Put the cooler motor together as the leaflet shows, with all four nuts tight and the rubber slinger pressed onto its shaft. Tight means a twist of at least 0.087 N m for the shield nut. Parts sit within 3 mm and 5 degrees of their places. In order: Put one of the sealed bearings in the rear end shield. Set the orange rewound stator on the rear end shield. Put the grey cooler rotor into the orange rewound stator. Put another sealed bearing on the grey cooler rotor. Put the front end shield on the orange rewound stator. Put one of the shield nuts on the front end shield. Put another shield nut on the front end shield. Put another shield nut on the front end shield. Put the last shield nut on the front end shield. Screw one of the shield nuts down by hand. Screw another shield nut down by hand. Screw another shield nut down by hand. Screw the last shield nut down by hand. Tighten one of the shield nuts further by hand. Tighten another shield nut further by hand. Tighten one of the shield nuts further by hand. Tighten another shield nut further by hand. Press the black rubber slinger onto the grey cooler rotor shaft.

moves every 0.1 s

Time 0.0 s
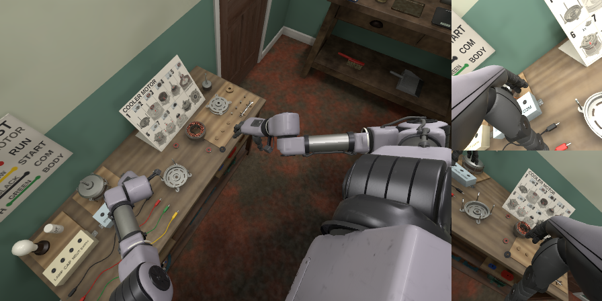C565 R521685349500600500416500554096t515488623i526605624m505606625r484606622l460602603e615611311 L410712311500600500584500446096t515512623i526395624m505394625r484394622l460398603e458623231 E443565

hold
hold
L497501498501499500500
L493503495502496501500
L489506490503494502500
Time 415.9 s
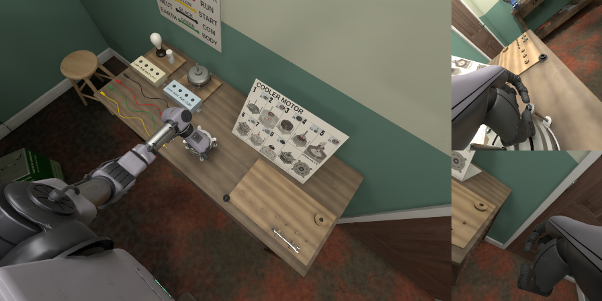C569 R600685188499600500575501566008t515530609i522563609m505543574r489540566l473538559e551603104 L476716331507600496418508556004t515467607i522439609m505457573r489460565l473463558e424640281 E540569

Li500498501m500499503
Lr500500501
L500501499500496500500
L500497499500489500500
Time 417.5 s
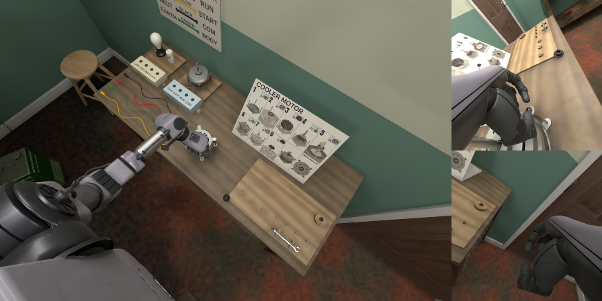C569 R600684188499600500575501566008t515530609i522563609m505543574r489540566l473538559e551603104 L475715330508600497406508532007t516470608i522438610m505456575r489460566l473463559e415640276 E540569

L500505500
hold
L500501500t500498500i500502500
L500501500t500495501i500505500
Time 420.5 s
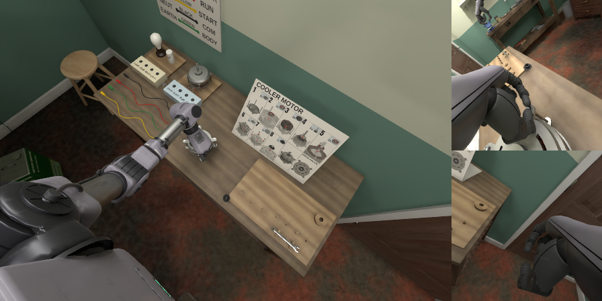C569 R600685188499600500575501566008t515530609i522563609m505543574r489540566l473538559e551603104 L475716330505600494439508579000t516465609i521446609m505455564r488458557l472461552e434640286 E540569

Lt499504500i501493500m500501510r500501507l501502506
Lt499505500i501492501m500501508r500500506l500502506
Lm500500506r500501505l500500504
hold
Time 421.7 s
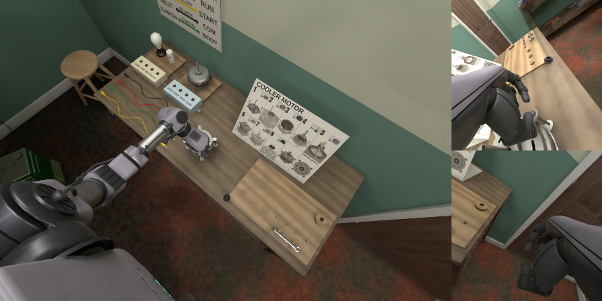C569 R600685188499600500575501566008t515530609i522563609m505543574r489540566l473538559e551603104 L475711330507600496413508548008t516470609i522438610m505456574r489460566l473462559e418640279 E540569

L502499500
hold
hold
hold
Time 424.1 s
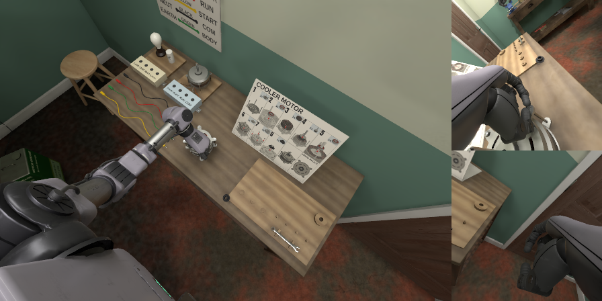C569 R600685188499600500575501566008t515530609i522563610m505543574r489540566l473538559e551603104 L475716330507600495421508561000t515462607i522446609m505456571r489460563l473462557e425640282 E540569

L499504499500513500500i498521484m500500497r500500497l500500498
L499504499500516500500m500500497r500500497l500500498
L499504499500517501500m500500497r500500497l500500498
L499505498500518501500m500500497l500499498
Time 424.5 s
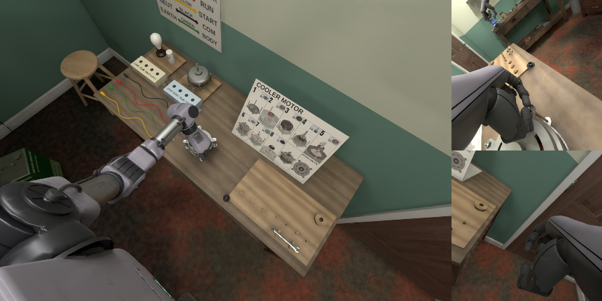C569 R600685188499600500575501566008t515530609i522563609m505543574r489540566l473538559e550603104 L475715330505600494437508577000t515461606i521447608m505456567r489460559l473462554e431640285 E540569

L499506498500518500500m500500497r500499498l500499498
L498506498500518500500m500500497r500499498l500499498
L498506497500517501500l500499498
L498506497500517501500
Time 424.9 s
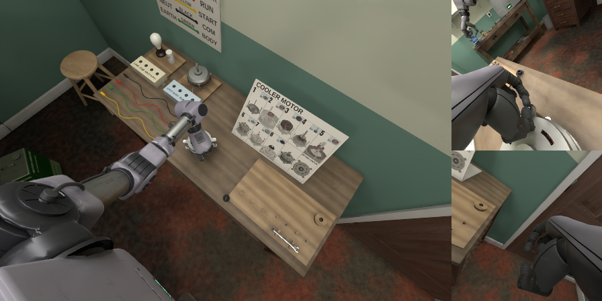C569 R600685188499600500575501566008t515530609i522563609m505543574r489540566l473538559e550603104 L475715330504600493458508590000t516461606i521447608m505456564r488459557l472461552e439639288 E540569

L497506498499516500500m500499499r500499499l500499499
L497506498499510500500
hold
hold
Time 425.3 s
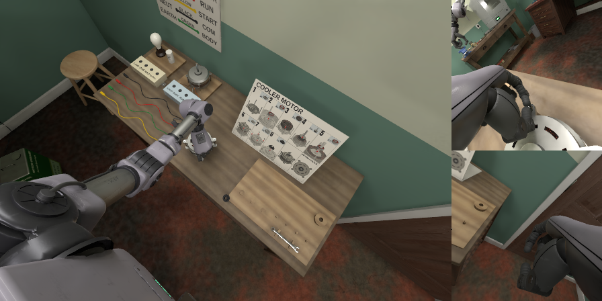C569 R600685188499600500575501566008t515530609i522563609m505543574r489540566l473538559e550603104 L475715330503600492469508595000t517462606i521447608m505455563r488458556l472460551e444638290 E540569

hold
Lt501489495i499511493
Lt500499500i500501500
Lt500501500i500499500
hold
Lt500502501i500499501
Lt500503501i500499501
Lt500507502i501494502m500500501r500500501
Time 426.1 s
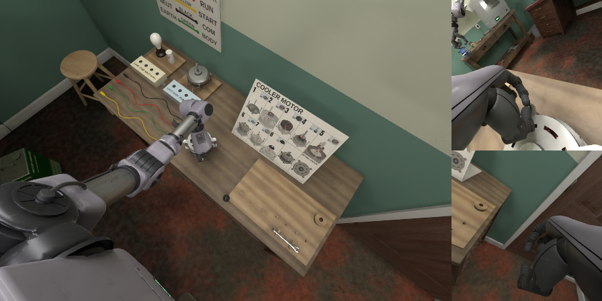C569 R600685188499600500575501566008t515530609i522563609m505543574r489540566l473538559e550603104 L475715330503600492469508595000t517462605i522446607m505455563r488458556l472460551e445638290 E540569

Lt500510504i501490503m500501505r500501505l500501504
Lt499510504i501488504m500500506r500502506
Lm500500506r500502506l500501504
L500501498500496500500t499501502i500498501m500500506r500501505l500501504
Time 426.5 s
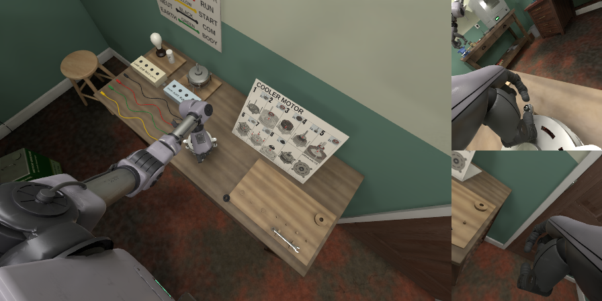C569 R600685188499600500575501566008t515530609i522563609m505543574r489540566l473538559e551603104 L475716330502600492469508595011t516471607i523435610m505456569r489460562l473461555e445638290 E540569

L500497498500489500500i500502500m500501505l500501504
L499494498500482500500t500498501r500500502l500501503
L499491500500479499500
L500490501500478499500m500500501r500500501
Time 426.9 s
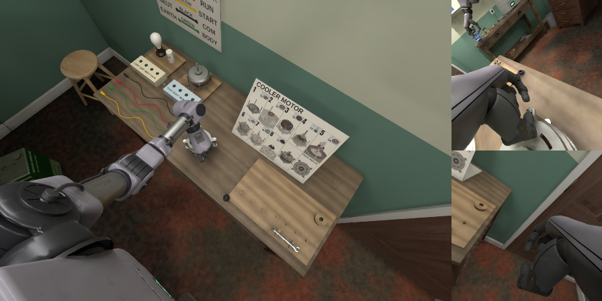C569 R600684188499600500575501566008t515530609i522563609m505543574r489540566l473538559e551603104 L475713330504600493448508585008t516470609i522437610m505457574r489460565l473462559e435640287 E540569

L500490502500477499500
L500493501500482499500
L500497500499491499500
L501499500
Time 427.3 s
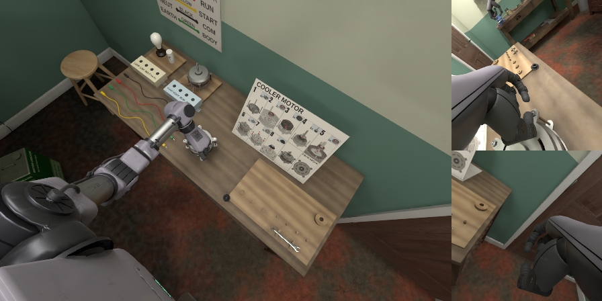C569 R600685188499600500575501566008t515530609i522563609m505543574r489540566l473538559e551603104 L475711330506600494430508570008t516469609i522437610m505457574r489460566l473462559e426640284 E540569

L500500500500500500500
hold
L500500500
L501499501500493500500
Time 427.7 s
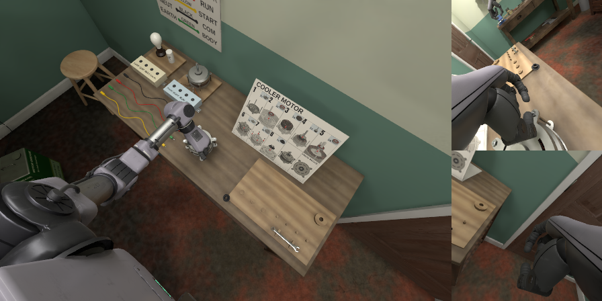C569 R600684188499600500575501566008t515530609i522563609m505543574r489540566l473538559e551603104 L475710330506600494429508570008t516469609i522437610m505457574r489460566l473462559e426640284 E540569

L502499503500481500500
L504499506500469500500
L507497510501459500500
L510495513501454500500
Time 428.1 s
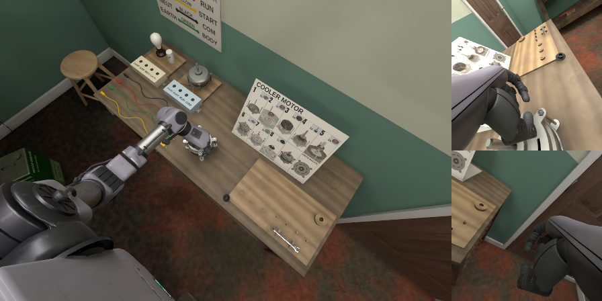C569 R600685188499600500575501566008t515530609i522563609m505543574r489540566l473538559e551603104 L477709333507600498404507528008t516469609i522437610m505457574r489460566l473462559e417639278 E540569

L511495514500452499500
L513495514501452499500
L513495515501452499500
L513496514501453500500
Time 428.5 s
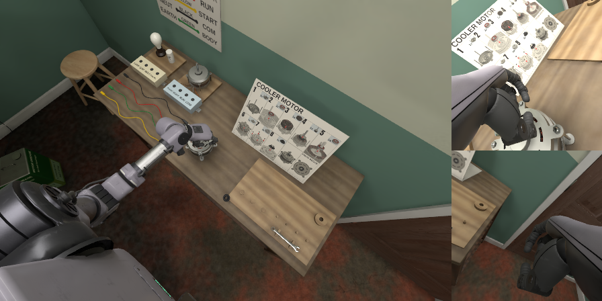C569 R600685188499600500575501566008t515530609i522563609m505543574r489540566l473538559e551603104 L482707340507600502409507460008t516469609i522437610m505457574r489460566l473462559e414642266 E540569

L513497515502455500500
L513498514502456500500
L512500513501457500500
L511502513501458501500
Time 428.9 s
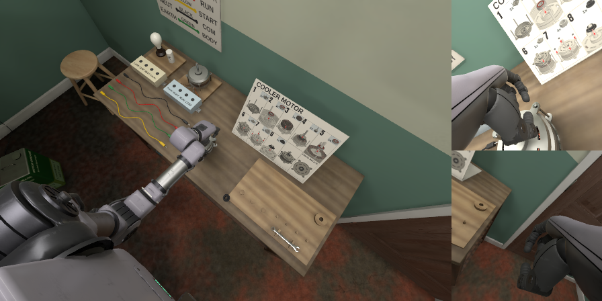C569 R600684188499600500575501566008t515530609i522563609m505543574r489540566l473538559e550603104 L487707346505600505450507414008t516469609i522437610m505457574r489460566l473462559e429648254 E540569

L510504512501460501500
L509506509502464501500
L506509506502470501500
L503508503501480501500
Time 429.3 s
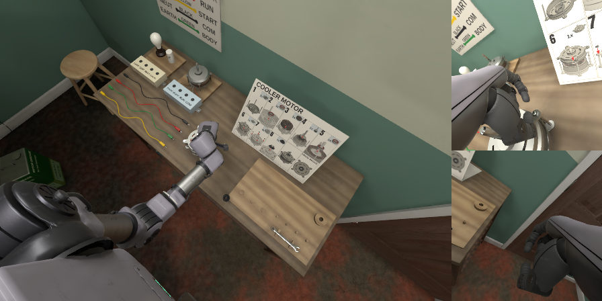C569 R600684188499600500575501566008t515530609i522563609m505543574r489540566l473538559e550603104 L490710349501600508495508400008t516469609i522437610m505457574r489460566l473462559e444649253 E540569

hold
hold
L500500500
hold
L500503500500499500500
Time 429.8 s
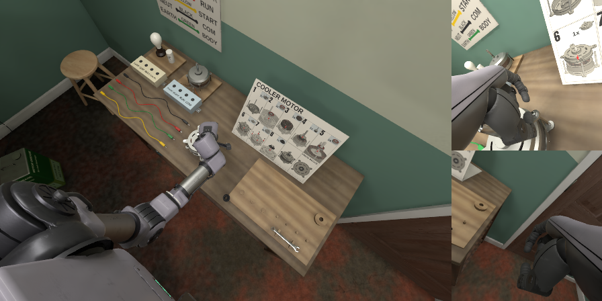C569 R600685188499600500575501566008t515530609i522563609m505543574r489540566l473538559e551603104 L490710350500600508499508400008t516469609i522437610m505457574r489460566l473462559e447648254 E540569

L500507500
L499510500
L499510500
L499509500
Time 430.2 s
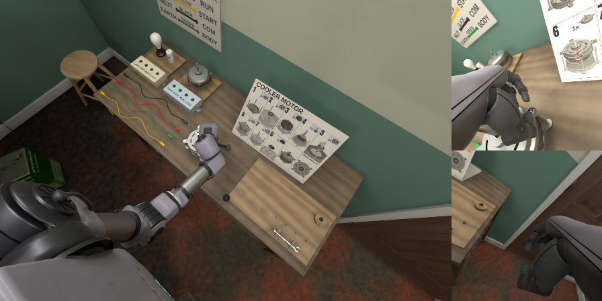C569 R600685188499600500575501566008t515530609i522563609m505543574r489540566l473538559e551603104 L490714350500600508500508400008t516469609i522437610m505457574r489460566l473462559e447648254 E540569

L500506500
L500504500
hold
Lt500497500i500504499
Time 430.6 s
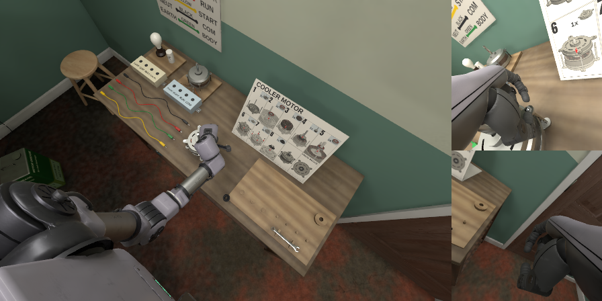C569 R600685188499600500575501566008t515530609i522563609m505543574r489540566l473538559e551603104 L490716350500600508500508400008t516470608i522437610m505457574r489460566l473462559e447648255 E540569

Lt500496500i500506499
L500502499
L500503500t500497500i500505500
Li500504501
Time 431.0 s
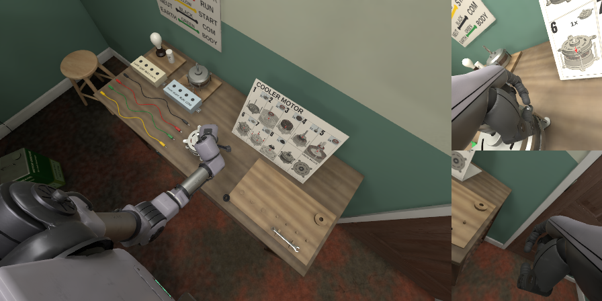C569 R600685188499600500575501566008t515530609i522563609m505543574r489540566l473538559e551603104 L490716349500600508500508400001t516466607i522443609m505457574r489460566l473462559e447648255 E540569

Li500504500
Lt500503501i500505500
Lt500500501i500501499
Lt501491497i499508495m500500498r500499499l500500499
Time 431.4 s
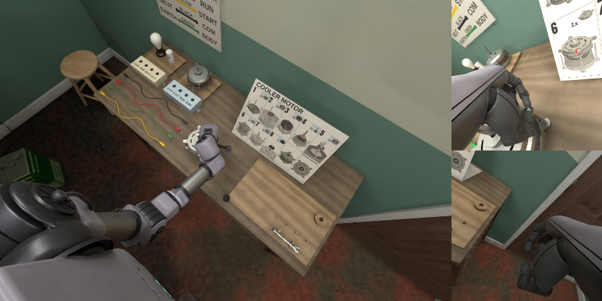C569 R600685188499600500575501566008t515530609i522563609m505543574r489540566l473538559e550603104 L490716350500600508500508400001t515467608i521447609m505457574r489460566l473462559e447648255 E540569

Lt503482492i499515489m500500497r500500497l500500497
Lt504477488i499519486m500500497
L499503499500503501500m500500497r500500497
L499503498500510501500t504478487m500500497r500500497l500500498
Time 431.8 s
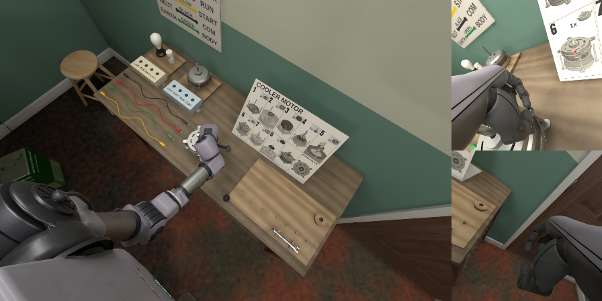C569 R600685188499600500575501566008t515530609i522563609m505543574r489540566l473538559e551603104 L490716350501600508497508400000t515465608i521448608m505456570r489460562l473462556e447648255 E540569

L499503498500515501500i498519486m500500497r500500497l500500498
L499504499500517501500m500500497r500500497l500500498
L499504499500518501500t504477486m500500497r500499497l500499498
L499504499500518501500m500500497l500499498
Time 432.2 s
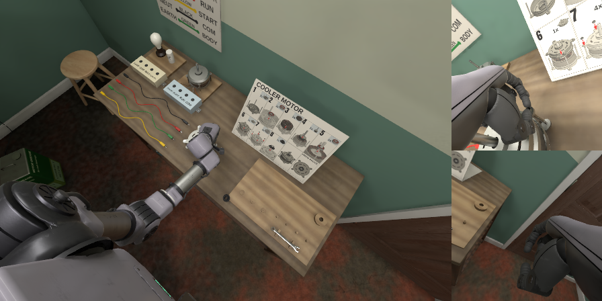C569 R600685188499600500575501566008t515530609i522563609m505543574r489540566l473538559e551603104 L490716350503600508474509404000t516465609i521448609m505456567r488459559l473462553e443648255 E540569

L499504499500518501500m500500497r500499498l500499498
L499504499500518501500m500500497r500499498l500499498
L499504499500518501500m500499498
L499504499500518502500i498520484r500499499l500499499
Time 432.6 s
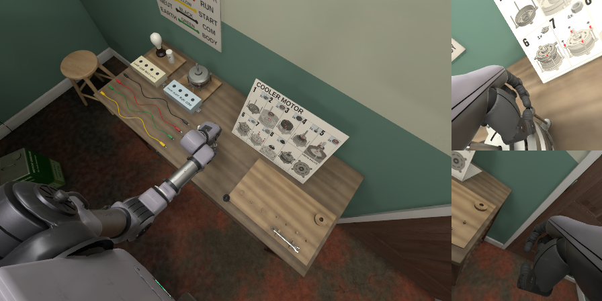C569 R600685188499600500575501566008t515530609i522563609m505543574r489540566l473538559e551603104 L491716350505600507452509413000t516465609i521448609m505456563r488458556l472461551e438648257 E540569

L500504499500514502500m500499499r500499499
L499504499500508501500
hold
hold
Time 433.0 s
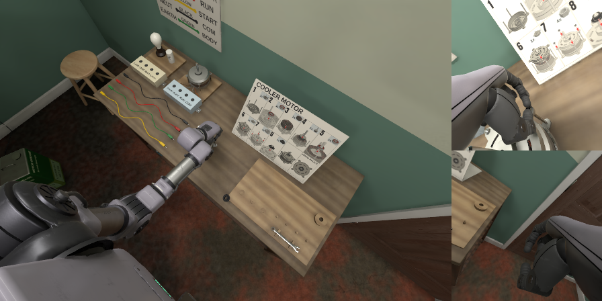C569 R600685188499600500575501566008t515530609i522563609m505543574r489540566l473538559e551603104 L491715350505600507444508418000t517465609i521448609m505455563r488457556l472460551e436648259 E540569

hold
Lt503478487i499518486m500500501r500500501
Lt501488493i500508493m500501505r500501504l500501503
Lt499500499i500495499m500502508r500503507l500501506
Lt499504500i501490500m500500506r500501506l501502508
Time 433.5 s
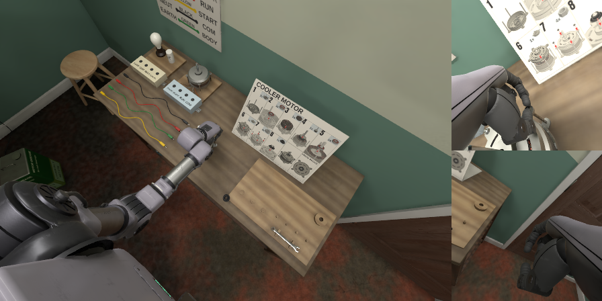C569 R600685188499600500575501566008t515530609i522563609m505543574r489540566l473538559e551603104 L490716350505600506444508418000t517465607i522445608m505457569r489460561l473461555e436648259 E540569

Lt499505500m500500506r500501506
L500502500t498506501m500500505r500500504
Lt498506501
hold
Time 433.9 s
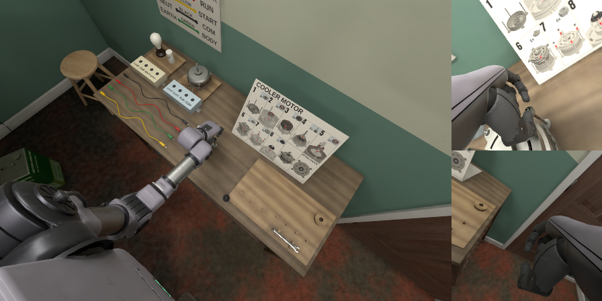C569 R600684188499600500575501566008t515530609i522563609m505543574r489540566l473538559e551603104 L491716350505600506443508418006t517468607i522437609m505457574r489460566l473462559e436648259 E540569

L498501498500496501500t497505502
L498497498500489500500t499502501
L500491499501480500500t500500501
L500485500501474500500t501498500
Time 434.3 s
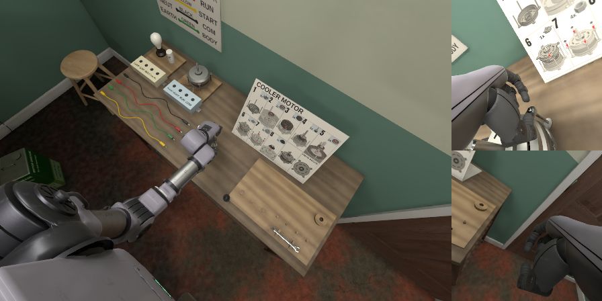C569 R600685188499600500575501566008t515530609i522563609m505543574r489540566l473538559e551603104 L490713350503600507461508408009t515471608i522437609m505457574r489460566l473462559e438648257 E540569

L500486500501477500500
L500492500500488500500
hold
hold
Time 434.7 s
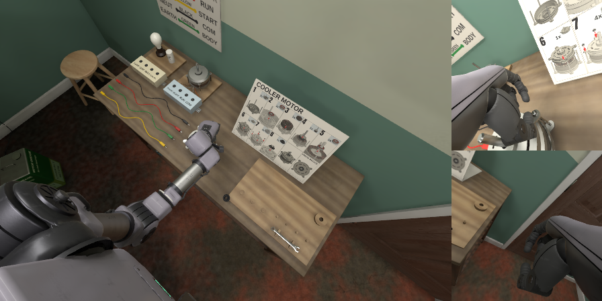C569 R600685188499600500575501566008t515530609i522563609m505543574r489540566l473538559e551603104 L490710350502600508476508403008t516470608i522437609m505457574r489460566l473462559e442649254 E540569

hold
L496494503500488501500
L492489507500474501500
L486490512500463500500
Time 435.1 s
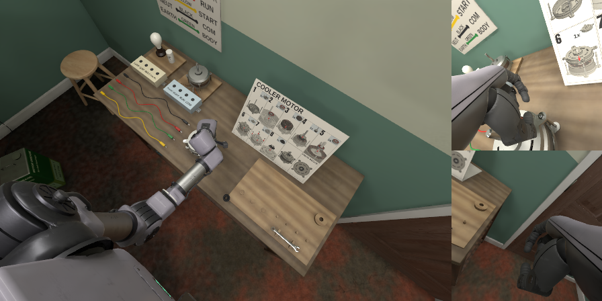C569 R600684188499600500575501566008t515530609i522563609m505543574r489540566l473538559e551603104 L488708352500600508501508400008t516470608i522437609m505457574r489460566l473462559e444648255 E540569

L480496516500457500500
L476501520500454501500
L476504521500454501500
L476506520500454501500
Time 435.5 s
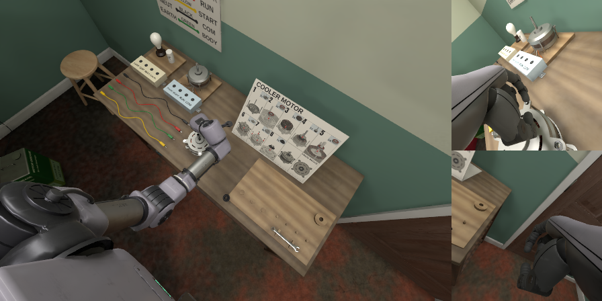C569 R600684188499600500575501566008t515530609i522563609m505543574r489540566l473538559e550603104 L479708359496600506555507417008t516470608i522437609m505457574r489460566l473462559e453646266 E540569

L477507518500455501500
L482505514500461501500
L488503509500471502500
L494502503499484501500
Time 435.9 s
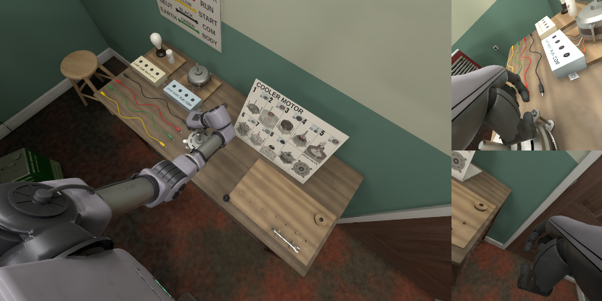C569 R600685188499600500575501566008t515530609i522563609m505543574r489540566l473538559e550603104 L471711365493600503592508461008t516470608i522437609m505457574r489460566l473462559e462639282 E540569

hold
hold
L500500500500500501500
L500500500
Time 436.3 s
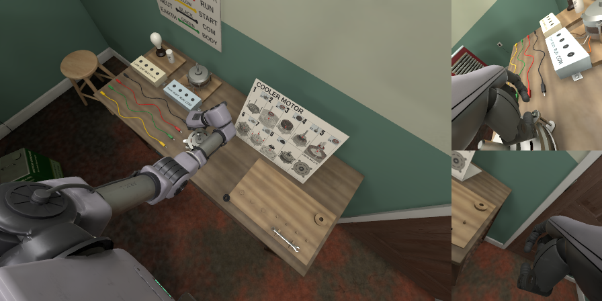C569 R600685188499600500575501566008t515530609i522563609m505543574r489540566l473538559e551603104 L471710365492600503592508463008t516470608i522437609m505457574r489460566l473462559e463638284 E540569

hold
hold
L500505500
L500510500
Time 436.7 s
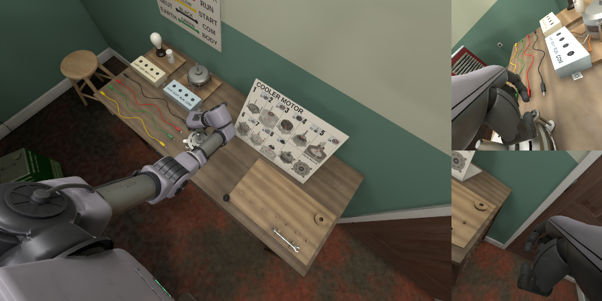C569 R600685188499600500575501566008t515530609i522563609m505543574r489540566l473538559e551603104 L470712365492600502592508463008t516470608i522437609m505457574r489460566l473462559e464637285 E540569

L500511501
L500509501
L500506501
L500505500
